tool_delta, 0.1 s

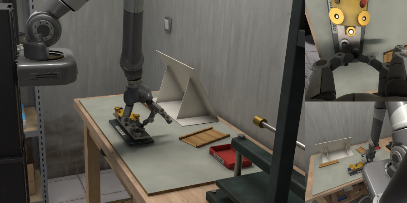R -25 624 1550, 16 98 7, 91 -18 37, 9, tips 0 -18 158, 30 113 167, 0 14 159, -30 107 170. Base. Camera 707, 1 32 95, 100 -3 0

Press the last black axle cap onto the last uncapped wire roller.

R500500501500500500491t500503498i500501499m500496499r500501499 B500500500
